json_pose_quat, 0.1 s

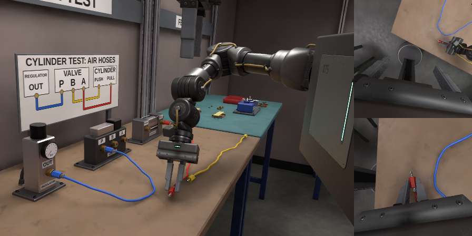R 436 -187 32, 3 50 -87, 100 -6 0, 16. L 386 31 397, 0 0 -100, 0 -100 0, 110. Camera 324 578 403, 14 -96 -23, -99 -16 6
{"right": {"position": [0.436, -0.187, 0.032], "rotation": [0.178, -0.702, -0.664, -0.188], "gripper": 0.016}, "left": {"position": [0.386, 0.031, 0.397], "rotation": [0.000, -1.000, 0.000, 0.000], "gripper": 0.110}}

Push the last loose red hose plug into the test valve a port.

{"right": {"position": [0.441, -0.191, 0.061], "rotation": [0.164, -0.749, -0.610, -0.201], "gripper": 0.000}}
